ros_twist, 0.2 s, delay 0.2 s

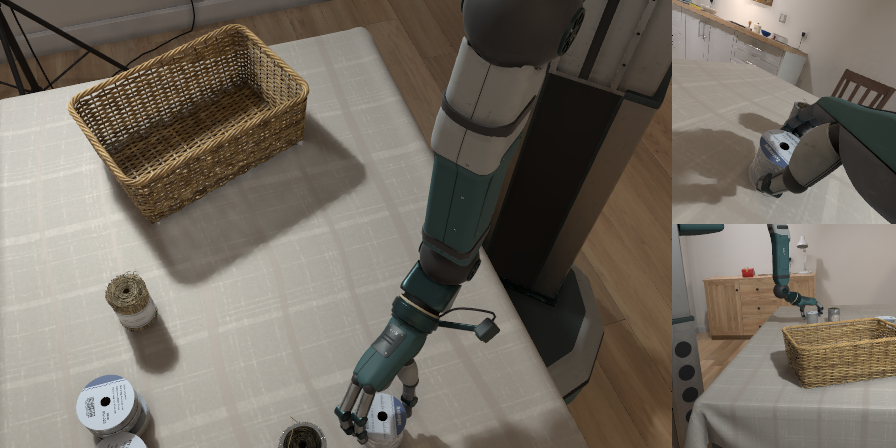R 593 -53 796, 41 23 -88, 82 -51 25, 60, tips 15 7 125, 21 83 126, 4 82 125. Camera 878 31 1648, -52 -27 -81, -47 88 0

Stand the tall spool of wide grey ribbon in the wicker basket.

twist: {linear: {x: -0.008, y: -0.016, z: 0.148}, angular: {x: -0.01, y: 0.00, z: -0.05}}
gripper: {position: 0.043}
thumb: {thumb_x: -0.001, thumb_y: 0.008, thumb_z: -0.001}
index: {index_x: -0.004, index_y: -0.014, index_z: -0.002}
middle: {middle_x: 0.000, middle_y: -0.019, middle_z: -0.002}
